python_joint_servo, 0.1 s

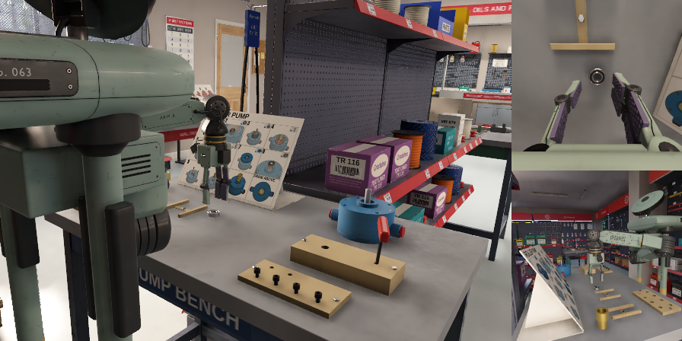R joints -81 105 74 110 -110 -99 58, 627 175 60, 0 0 -100, 100 -1 0, 50. Torso joints 594. Base. Camera -161 -561 399, 78 58 -24, 61 -79 3
arm.servo_j([-1.422, 1.834, 1.291, 1.918, -1.921, -1.732, 1.016])
arm.gripper.move(0.050)
torso.move(0.594)
base.move(0.000, 0.000, 0.000)

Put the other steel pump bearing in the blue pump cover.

arm.servo_j([-1.423, 1.822, 1.303, 1.932, -1.904, -1.723, 1.010])
